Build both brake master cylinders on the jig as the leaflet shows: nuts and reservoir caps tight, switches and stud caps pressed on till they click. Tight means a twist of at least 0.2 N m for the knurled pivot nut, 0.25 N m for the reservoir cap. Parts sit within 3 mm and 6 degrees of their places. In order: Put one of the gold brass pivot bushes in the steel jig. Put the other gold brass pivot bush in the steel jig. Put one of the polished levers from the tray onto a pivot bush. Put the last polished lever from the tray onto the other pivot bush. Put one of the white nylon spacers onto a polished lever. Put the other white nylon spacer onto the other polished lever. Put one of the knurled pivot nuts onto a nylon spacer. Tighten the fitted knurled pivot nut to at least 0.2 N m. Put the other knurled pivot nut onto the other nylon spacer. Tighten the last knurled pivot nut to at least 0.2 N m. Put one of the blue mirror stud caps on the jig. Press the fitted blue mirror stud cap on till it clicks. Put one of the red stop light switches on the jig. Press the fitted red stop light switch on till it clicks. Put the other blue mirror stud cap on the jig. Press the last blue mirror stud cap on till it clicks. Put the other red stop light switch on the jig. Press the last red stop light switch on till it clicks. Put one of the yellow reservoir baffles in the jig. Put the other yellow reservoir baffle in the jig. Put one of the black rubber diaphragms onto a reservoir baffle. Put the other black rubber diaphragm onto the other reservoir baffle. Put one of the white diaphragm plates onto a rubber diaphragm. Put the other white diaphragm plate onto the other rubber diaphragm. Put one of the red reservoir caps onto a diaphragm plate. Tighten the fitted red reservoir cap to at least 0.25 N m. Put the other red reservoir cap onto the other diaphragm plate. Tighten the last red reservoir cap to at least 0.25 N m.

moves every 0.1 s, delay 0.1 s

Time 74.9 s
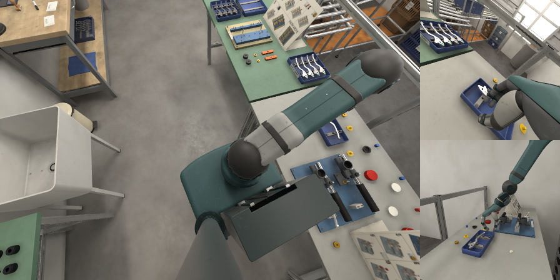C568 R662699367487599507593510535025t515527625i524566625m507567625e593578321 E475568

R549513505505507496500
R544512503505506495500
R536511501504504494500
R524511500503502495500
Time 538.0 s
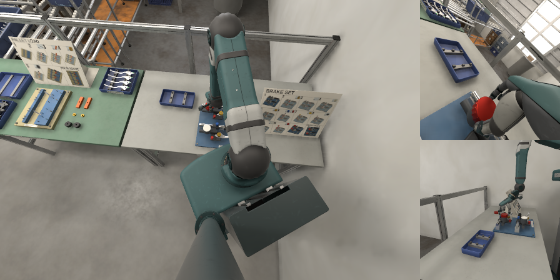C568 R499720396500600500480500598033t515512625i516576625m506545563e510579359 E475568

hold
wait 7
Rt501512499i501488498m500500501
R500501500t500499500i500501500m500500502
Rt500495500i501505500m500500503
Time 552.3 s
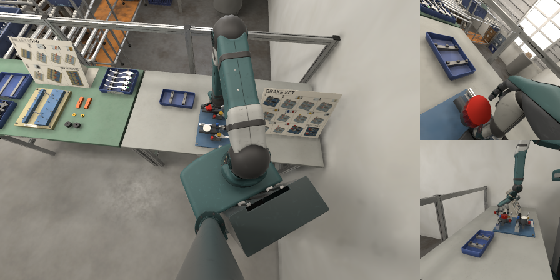C568 R500721399500600499482501598045t512504624i515584625m506543574e511581360 E475568

R482499500501496500500t504506500i500501500
R483499504500496500500t505507499
R485499504500497500500t503509500
R493499494t502510500
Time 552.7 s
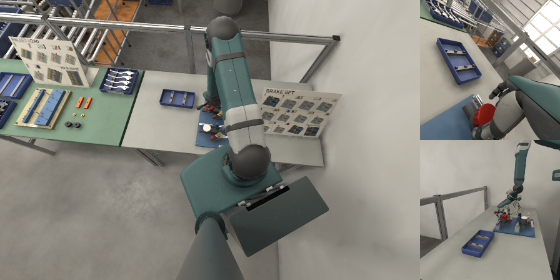C568 R494721399500600499476501597045t517504624i515585625m506543574e507581359 E475568

R501500482t500509500
R507500478t499505500
R510500481500502500500t498498500
R513500492500503500500t498496500
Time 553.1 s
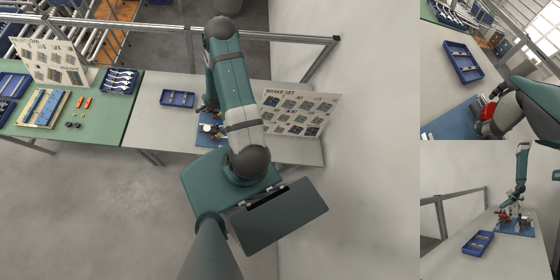C568 R496721392500600500477500597038t516512624i515587625m506543574e507580359 E475568

R516501502500504500500
R519501504499505500500
R521501501499505500500i499493501
R520500497500504500500i499491501
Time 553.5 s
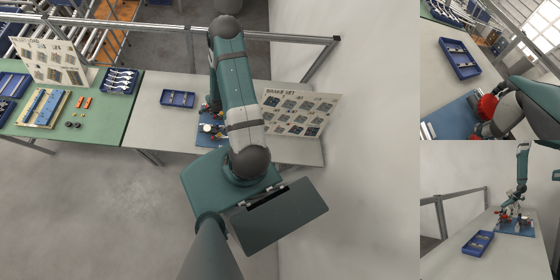C568 R501721392500600500482500598044t515509624i516592625m506543574e512580359 E475568

R517500496500504500500i499489501
R509500506i500489500
R499500518i500490500
R492500522500498500500
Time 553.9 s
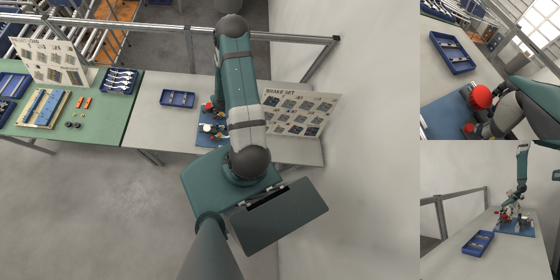C568 R506721394500600500486500599040t515508624i515582625m506543574e514580360 E475568

R489500518i500503500
R487499507500497500500i501505500
R485499499500496500500i501505500
R483500497500496500500t503504501
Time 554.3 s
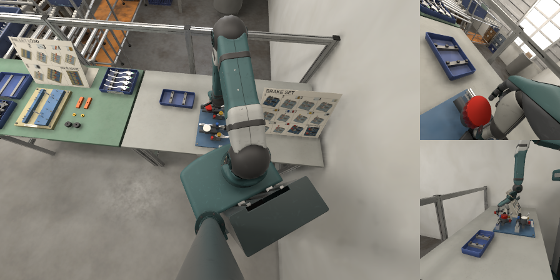C568 R500721399500600499482501598045t512504624i515584625m506543574e511581360 E475568

R481501500500496500500t504506501
R481500504501496500500t505508501
R484500504501497500500t504509501
R492500493t502510501
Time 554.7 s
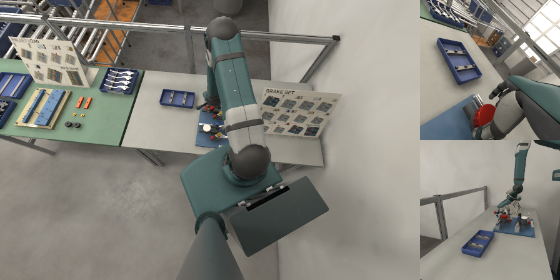C568 R493721399500600500476500597045t517504624i515585625m506543574e507581359 E475568

R501499480t500510500
R508499477t499504500
R512499482500502500500t498498500
R514500493500503500500t498496500
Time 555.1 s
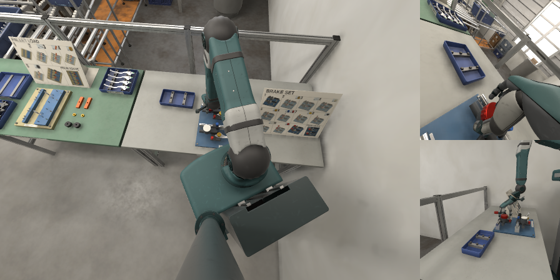C568 R496721392500600500477500597038t516512625i516586625m506543574e507580359 E475568

R516501503499504500500i499499500
R519501504499505500500
R520500500500505500500i498493500
R520500496500504500500i498491500
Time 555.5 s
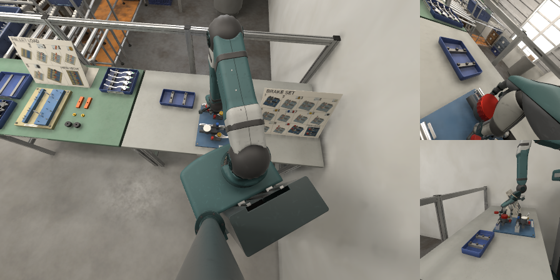C568 R502721392500600500482500598044t515509625i516592625m506543574e512580359 E475568

R518500496500504500500t500496500i499493501
R509500506i499492501
R500500517i500494501
R497500516i500499500
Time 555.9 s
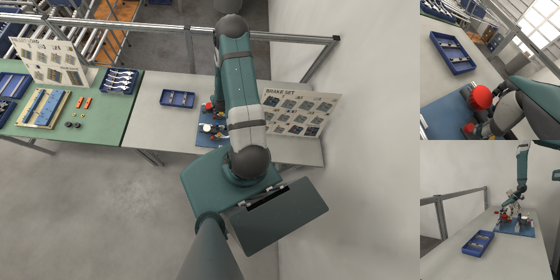C568 R505721396500600500486500599044t515506625i514585626m506543574e514580360 E475568

R499500507i501503500
Ri501504500
hold
R499500499
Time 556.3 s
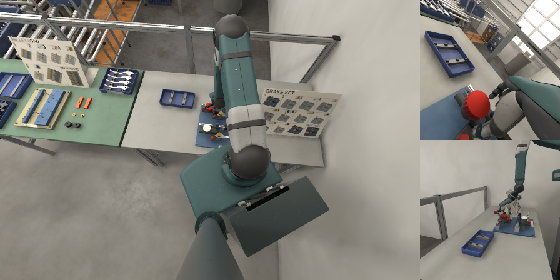C568 R505721397500600500486500599046t515505625i515588626m506543574e514580360 E475568

R492500498500498500500
R486500496500496500500
R487500496500496500500
R491500497500497500500
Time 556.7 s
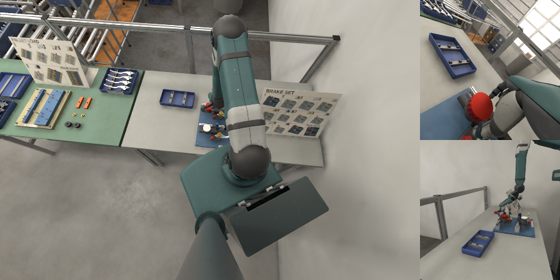C568 R501721396500600500482500598046t515505625i515588626m506543574e511580359 E475568

R495500499
hold
hold
hold
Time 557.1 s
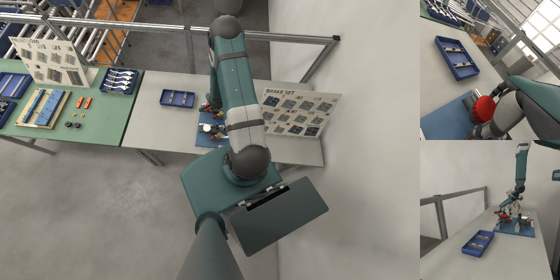C568 R499721396500600500481500598042t515507625i515586626m506543574e511580359 E475568

Rt500503500i500497500
hold
Rt500503500
Rt500503500i500497500
Rt500503500i500497500
Rt500503500i500497500
Rt500503500i500496500
Rt500503500i500496500
Rt500503500i500501500
Rt500503500
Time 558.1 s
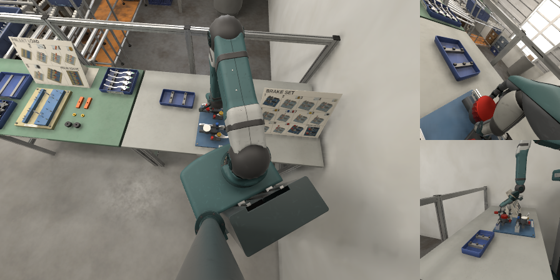C568 R499721396500600500481500598035t515513625i515583626m506543574e510580359 E475568

Rt500503500
Rt500505499i500493499m500500499
Rt501513498i501485498m500500497
Rt501519497i502479497
R500500500499502502500m500500497
R500500500499507505500t502521496i502479496m500500497
R501501499499510507500m500500497
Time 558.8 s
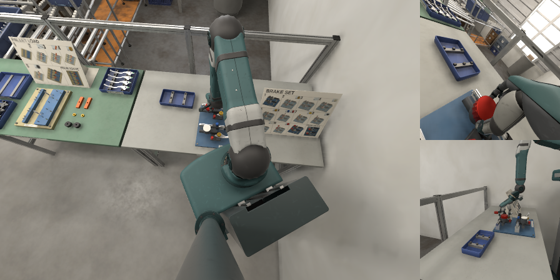C568 R499721396498600499483500599032t514515624i515580625m506544571e511581359 E475568

R502501499499511508500m500500497
R502501499499512508500t506521497m500500497
R502501499500512508500
R502501499500509506500m500500497
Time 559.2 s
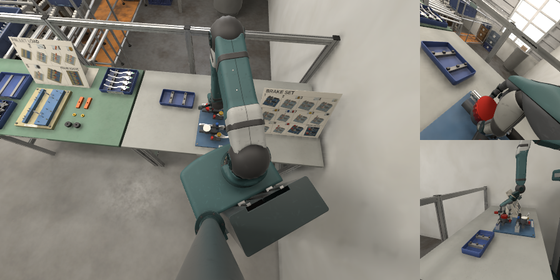C568 R499721395487599500499500600031t511516624i516580625m506544567e511581360 E475568

hold
R501501500t508520497m500501498
hold
hold
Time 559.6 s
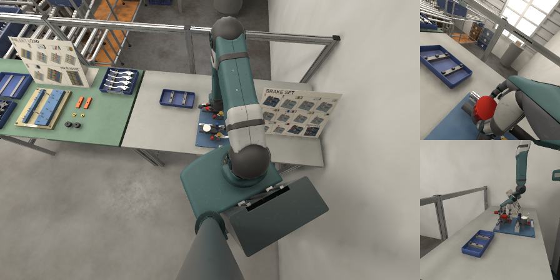C568 R499721395483599500505500600032t513516624i516580625m506544564e512582360 E475568

R502501499500505504500
R502501499500509506500
R502501499500507505500
hold
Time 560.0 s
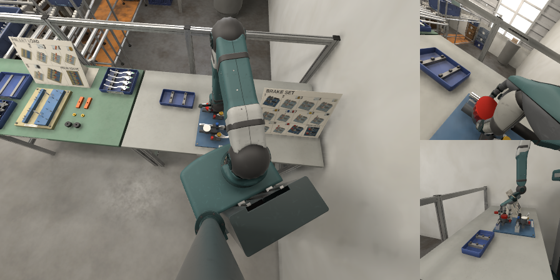C568 R499721395477597503512500599031t514516624i516580625m506545564e512582360 E475568

Rt507520496m500501499
hold
hold
R503501499500505503500
R503501499501508506500
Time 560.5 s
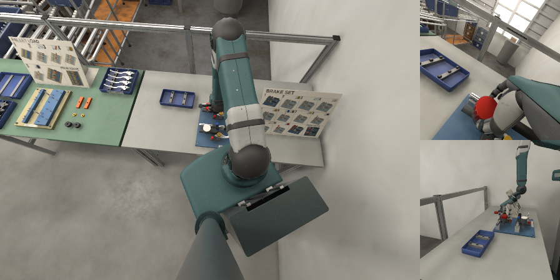C568 R499721395477597503513500599031t514516624i516580625m506546563e512583360 E475568

R503501499501507505500
hold
hold
R502500500500504503500
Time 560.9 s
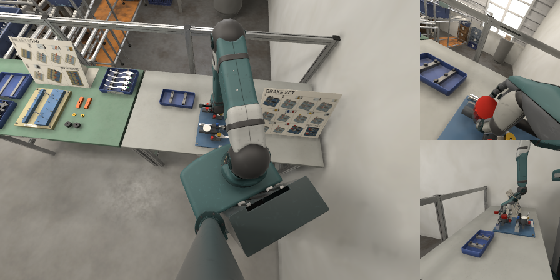C568 R499721395472596506520500598031t515517624i516580625m506546563e512584361 E475568

R503501500501507505500
R503501500501506504500
hold
R502500500
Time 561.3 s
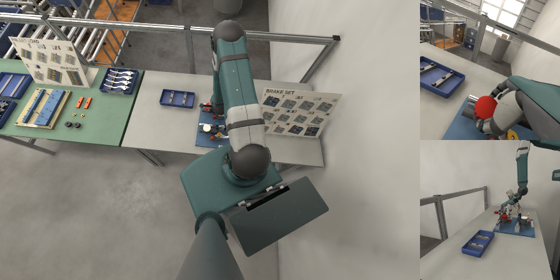C568 R499721395467594508526500597031t515517624i516580625m506546563e513585361 E475568

hold
Rt508519497i500479497
hold
Rt506514498i500484498
Rt501505499i500494499
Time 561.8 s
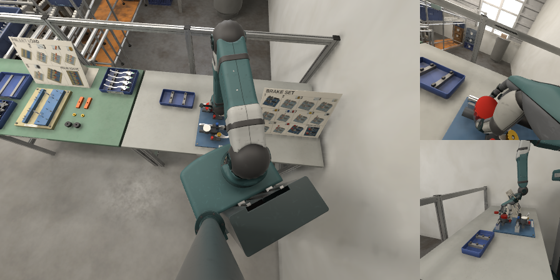C568 R499721395467594508525500597031t516517624i516580625m506546563e513585361 E475568

Rt499499500i501501500
Rt499497500i501503500
Rt500495500i501505500
Rt500488500i499510500m500499505
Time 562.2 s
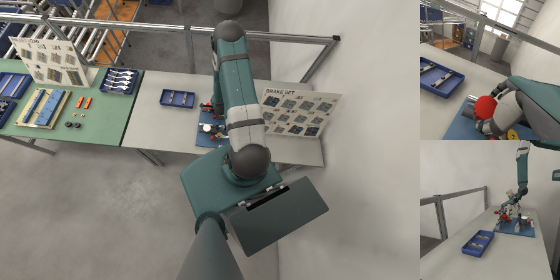C568 R500721395467594508526500597036t515514624i517584625m506546563e513585361 E475568

Rt500490500i499506500m500498507
R500500500500500500500t500494500i499502500m500498507
Rm500500506
R500500501499496496500m500500504
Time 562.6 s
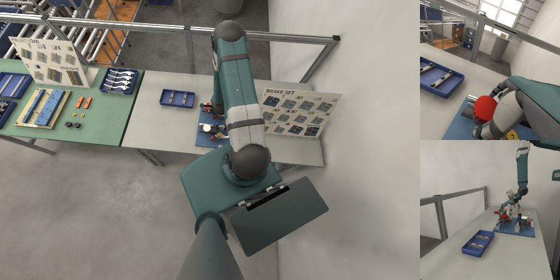C568 R500721395467594508526501597047t515504624i516589625m506543571e513585361 E475568

R499500501499491493500m500500503
R498499501498489491500t500501500
R498499501498488491500
R498499501499488491500
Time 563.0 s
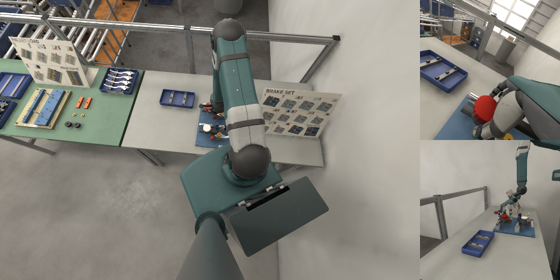C568 R500721395479598501510501600047t515505624i516589625m506543574e512583360 E475568

R499500500500487491500
R498499500500487490500
R498499500500487491500
R497499501501487491500
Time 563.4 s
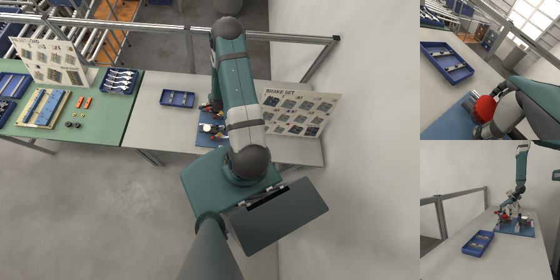C568 R500721395493600499491500600046t515505624i516589625m506543574e511581360 E475568

R498500500501486491500
R498500500502486490500
R498500500502486491500
R498500499503487491500
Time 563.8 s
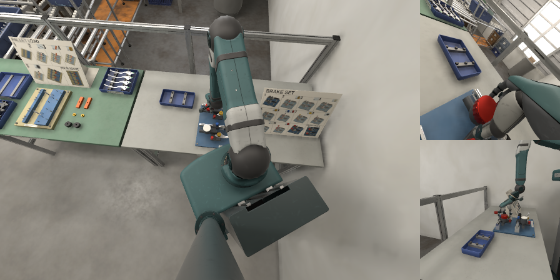C568 R499721396507600502470500595046t515505624i516589625m506543574e510581359 E475568

R498500499503488492500
R499500499502492495500
hold
hold
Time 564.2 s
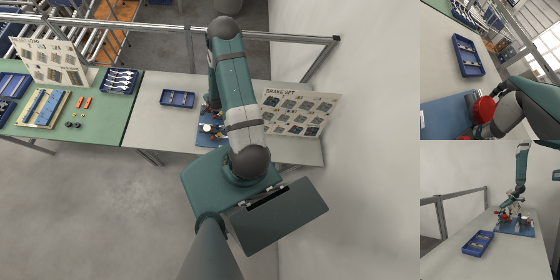C568 R499721395513599506461500592046t515505624i516589625m506543574e509581359 E475568

Rt500505500i499495500
hold
Rt501505500i500495500
Rt500504500i500495500
Rt500504500i500495500
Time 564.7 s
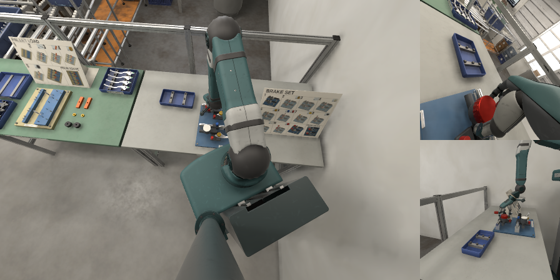C568 R499721395513599505461500592039t515510624i515584625m506543574e509581359 E475568

Rt500504500i500495500
Rt500504500i501500500
hold
Rt500503500i500494500
Rt501512499i501484498m500500498
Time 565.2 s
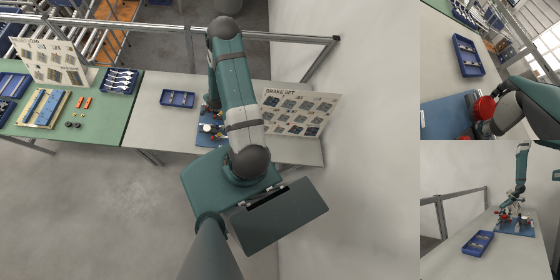C568 R499721396513599505462500592033t515514624i515580626m506543574e509581359 E475568

Rt502521497i502476496m500500497
Rt501523496i502476495m500500497
Rt502524495i503475495m500500497
R500500500499504503500m500500497
R501500500498509506500m500500497
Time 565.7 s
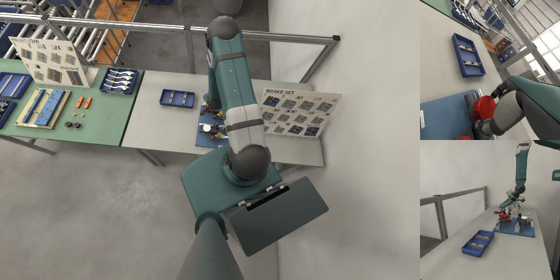C568 R499721396511599505464500593031t515515624i516579625m506543569e509581359 E475568

R501499500497511507500m500500497
R501500500497511508500
R501500500498512508500t505523495m500500497
R502499500498511507500
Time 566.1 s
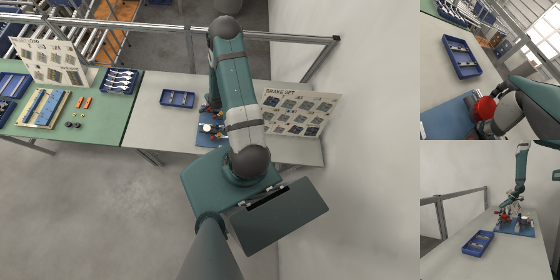C568 R499721395502600500477500597030t510516624i517579626m506543566e510581359 E475568

R502500500499507504500t510523496m500500497
hold
Rt512524496i500475495m500501499
hold
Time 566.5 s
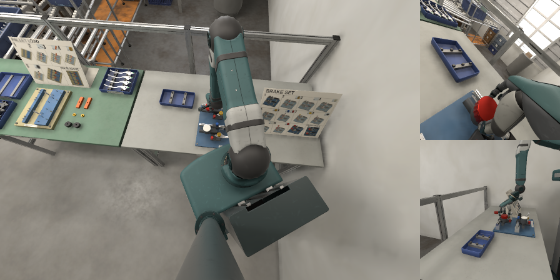C568 R499721395497600500485500599030t509516624i518578626m506544563e510581359 E475568

hold
R503500500499504503500t512524495m500501499
R504500500499507504500
R504500500499506503500
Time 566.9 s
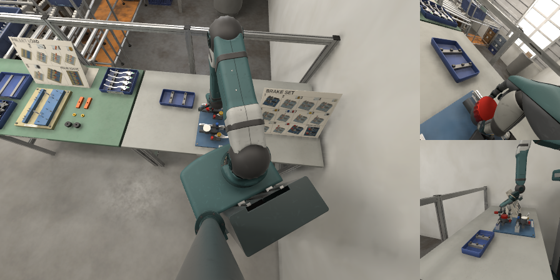C568 R499721395494600499489500599031t512516624i517578626m506545563e510581359 E475568

Rt512524495i500476494
hold
R503500500500501500500
hold
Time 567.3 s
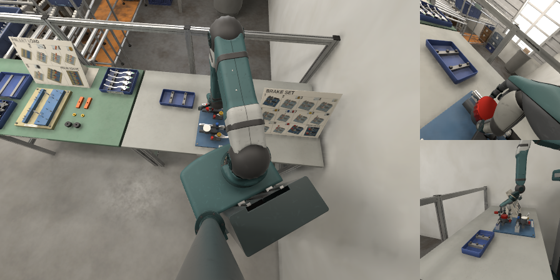C568 R499721395493600499490500600031t514516624i515579625m506545562e511581359 E475568

R503499500
Rt508518497i501482497
Rt502506500i500494500
Rt500499500i500501500
Rt500497500i500503500
Rt500495500i500504500
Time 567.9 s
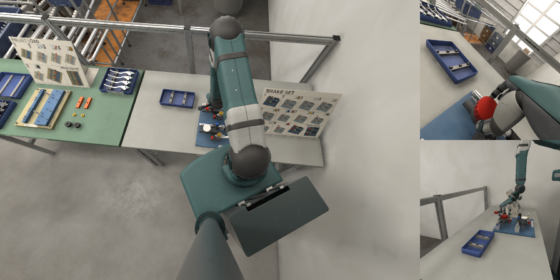C568 R499721395493600499491500600034t514514624i515581625m506545562e511581360 E475568

Rt500488500i500510500m500499505
Rt501491500i500508500m500498507
Rt501495500i500504500m500499508
R500499500m500500506
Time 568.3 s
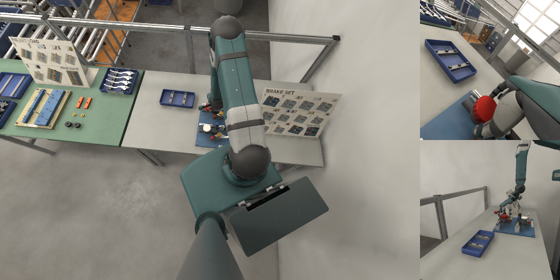C568 R499721395493600499491500600047t514504624i515590626m506543568e511581360 E475568

R500494500i500499500m500500505
R501487500t500501500
R506480502500499498500
R511477504499497496500
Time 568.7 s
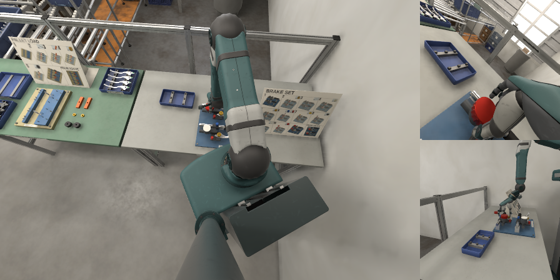C568 R500717396493600499491500600047t515504624i515589626m506543574e512576358 E475568

R514482504500497495500
R515489504501497495500
R510495503501498497500
hold
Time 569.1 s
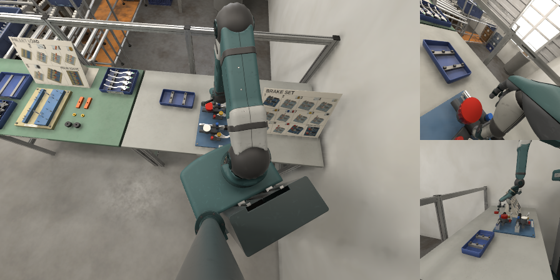C568 R506711397499600499487500599046t515505624i515589626m506543574e515571356 E475568

R501500500
hold
B500500499
B504500493
B510500481
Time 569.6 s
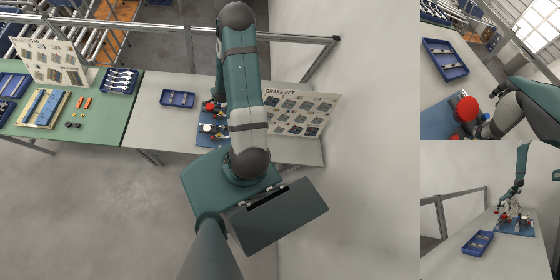C568 R506710398500600500487500599046t515505624i515589626m506543574e516571356 E475568

B517500468
R500501502 B523499456
R501501501 B529499446
B534498439
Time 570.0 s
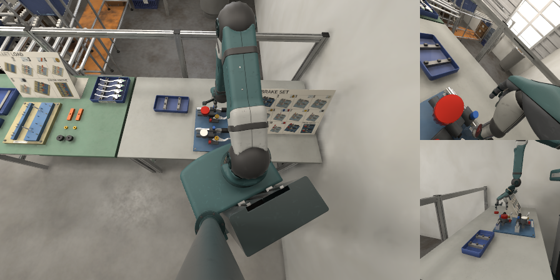C568 R506710398500600500487500599046t515505624i515589626m506543574e517571358 E475568

B537498432
B539498427
R501500501 B539498425
B538498425
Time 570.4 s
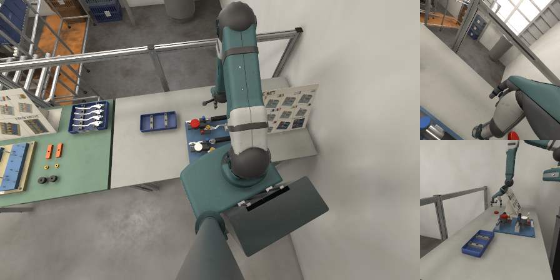C568 R507711397500600500487500599046t515505624i515589626m506543574e516571356 E475568

B536498429
B532498436
B527498446
B521499458
